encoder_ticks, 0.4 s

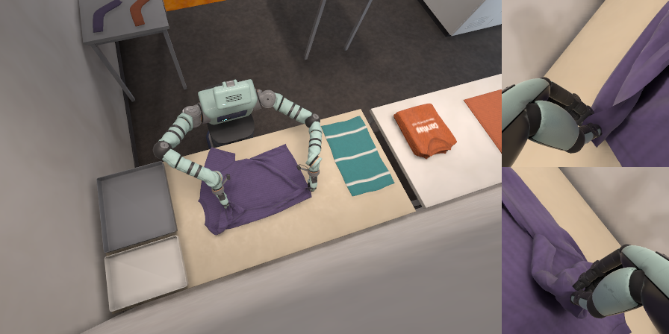R joints 127 69 -109 103 -123 57 -127, 643 -184 77, 4 0 -100, 100 8 4, 0, tips 14 37 103, 18 49 105, 4 45 104. L joints 74 67 -40 84 86 -79 51, 694 323 44, 1 0 -100, -100 6 -1, 0, tips 16 -36 103, 19 -48 106, 7 -45 105. Torso joints 108. Base. Camera 937 -164 1430, -32 13 -94, 30 95 3
3496,2830,804,3225,647,2693,607,0,14,37,103,18,49,105,4,45,104,2893,2813,1590,3002,3022,1145,2627,0,16,-36,103,19,-48,106,7,-45,105,108,0,0,2048

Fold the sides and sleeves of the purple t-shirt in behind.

3465,2826,797,3248,619,2687,644,0,18,65,85,16,25,93,4,37,99,2878,2818,1587,3018,3021,1147,2635,0,17,-64,86,16,-25,93,4,-34,98,108,0,0,2048
